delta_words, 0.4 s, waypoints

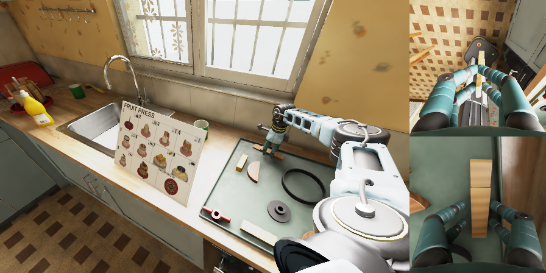R 323 567 569, 1 100 1, 61 -1 79, 40, tips 19 -28 131, 19 28 131, -19 27 131, -19 -28 131. L -324 426 7, 16 98 -11, 41 3 91, 0, tips 19 4 129, 19 -5 130, -19 -8 130, -19 12 131. Base. Head -34 40. Camera 1506, 0 64 77, 100 0 0

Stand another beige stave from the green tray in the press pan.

R right 1 down 8 tipaway 0 close 40t500523493i500468489m500468489r500531489 L right 0t500480487i500531477m500533476r500465477 B500500500
